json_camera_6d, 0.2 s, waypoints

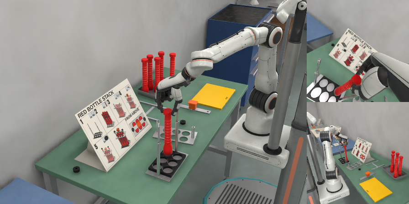R 66 38 1537, 0 87 49, -88 -23 41, 17, tips 22 41 176, 22 94 178, 9 64 89, -15 61 79, -31 59 72. Base. Camera 1052, 0 -87 -49
{"arm": {"position": [0.066, 0.038, 1.537], "rotation": [-0.467, 0.438, -0.768, -0.884, -0.230, 0.407], "gripper": 0.017, "thumb": [0.022, 0.041, 0.176], "index": [0.022, 0.094, 0.178], "middle": [0.009, 0.064, 0.089], "ring": [-0.015, 0.061, 0.079], "little": [-0.031, 0.059, 0.072]}, "base": [0.000, 0.000, 0.000]}

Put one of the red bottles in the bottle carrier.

{"arm": {"position": [0.065, 0.050, 1.545], "rotation": [-0.468, 0.437, -0.768, -0.884, -0.232, 0.407], "gripper": 0.001, "thumb": [0.024, 0.064, 0.170], "index": [0.025, 0.072, 0.172], "middle": [0.009, 0.064, 0.089], "ring": [-0.015, 0.061, 0.079], "little": [-0.030, 0.059, 0.072]}, "base": [0.000, 0.000, 0.000]}
